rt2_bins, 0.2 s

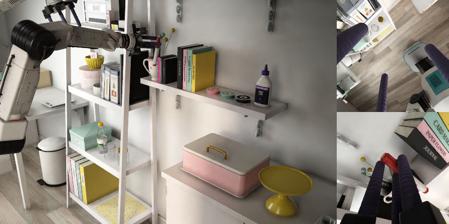R 792 -251 508, 97 -17 -14, -18 -98 -7, 30. L 539 93 559, 31 -15 -94, -44 -90 0, 116. Camera -257 -1395 755, 66 67 -36, 71 -70 0

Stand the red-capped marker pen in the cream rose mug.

0 128 145 140 122 119 139 207 128 128 128 128 128 128 0
